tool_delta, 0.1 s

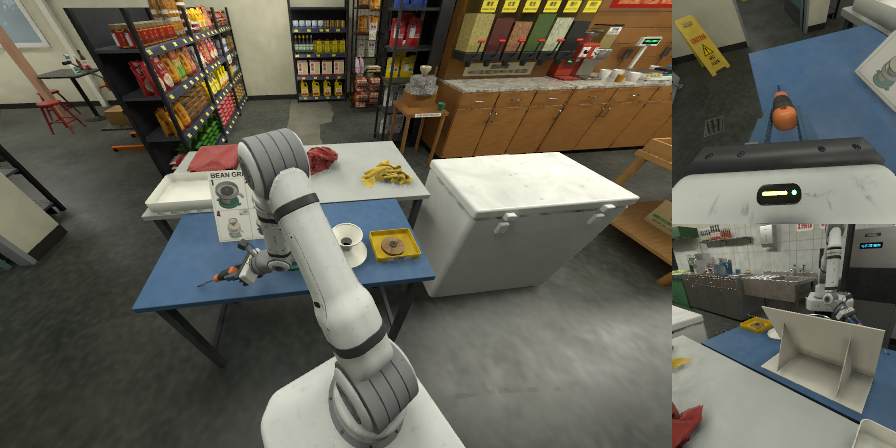R -354 660 461, -85 51 11, 13 0 99, 32. Camera 1558, 0 68 73, 100 0 0

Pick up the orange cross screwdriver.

R518505486499497500491
